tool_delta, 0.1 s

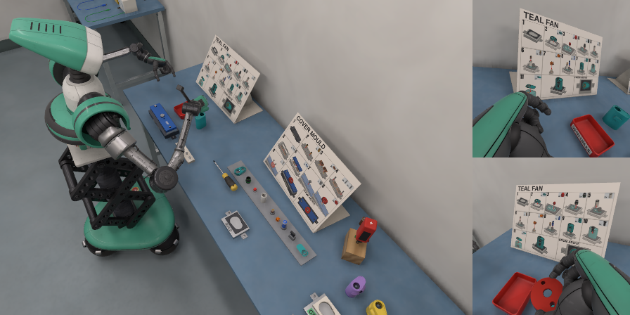R -198 1075 1209, -44 75 50, 74 -2 68, 34, tips 15 12 124, 15 76 125, 6 45 62, -10 42 56, -22 42 51. L -374 1114 1482, 36 58 -73, -89 0 -45, 51, tips 16 -1 125, 15 -92 126, 6 -43 74, -10 -40 66, -21 -39 59. Base. Camera 1237, 1 77 63, 100 -1 0

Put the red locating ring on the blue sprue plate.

R526470530514501484484t501521497i502480496m500499501r500500500l501499501 L500500500500500500501t500500500m500500500r500500500l500500500 B500500500
